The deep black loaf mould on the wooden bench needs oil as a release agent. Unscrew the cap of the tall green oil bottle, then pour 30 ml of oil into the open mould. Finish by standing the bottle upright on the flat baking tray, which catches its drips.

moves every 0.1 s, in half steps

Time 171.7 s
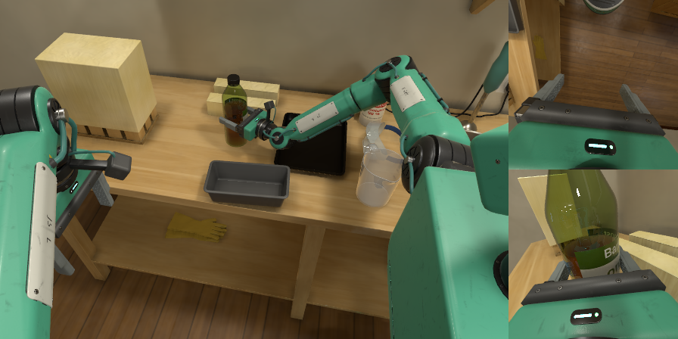C548 R477696490419501558558500581080e594637449 L437618322500600500480500402110e466581234

R502472496500496500500 L508498502500504500500
R501462494502494501500 L513498502502506501500
R501458494502494501500 L513498502502508501496
R499456493502492501500 L513498504500510500500
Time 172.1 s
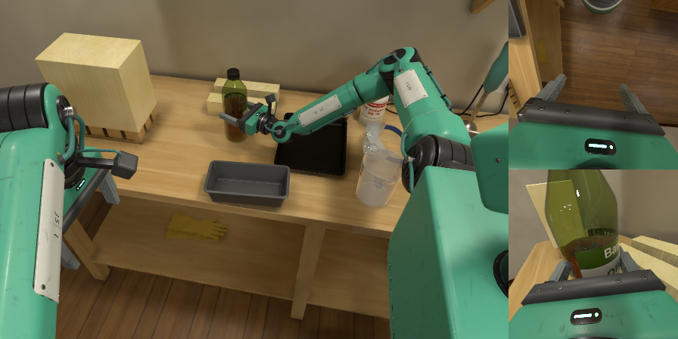C548 R477689489416501555555500584080e596631450 L439618323500600500474500403106e466581234

R500454491502490501500 L515500510500510500500
R501454489499490502500 L516500512500510500500
R500454487500490500500 L518500513500512500496
R500456482502488501500 L519498511500514500500
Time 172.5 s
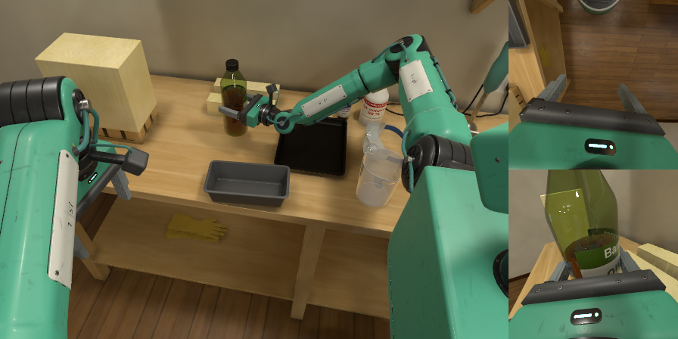C548 R476681487412501548548500588080e598623451 L442619327500600500466500406102e466581237

R499454479502488501500 L521498512500516500500
R499456473500486500500 L520498514502516501500
R499458469500486500500 L521500517502516501495
R501462465502486501500 L523500517500516500500
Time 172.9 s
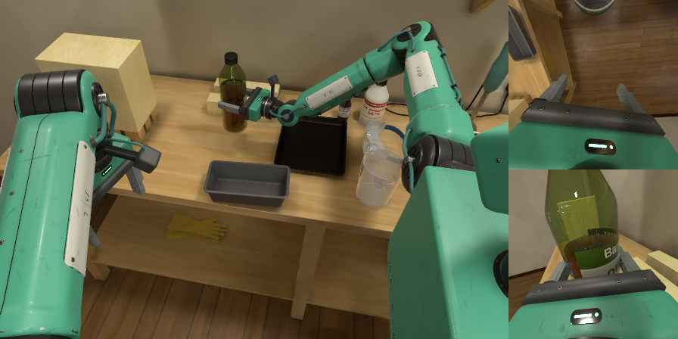C548 R476673482408501538538500592080e600615450 L446619331500600500454500411097e466581240

R501464461502484501500 L525498518500518500497
R500470453500484500500 L525498518500518500500
R498470448500484500500 L526498519500518500500
R496474443502484501500 L526498519500520500500
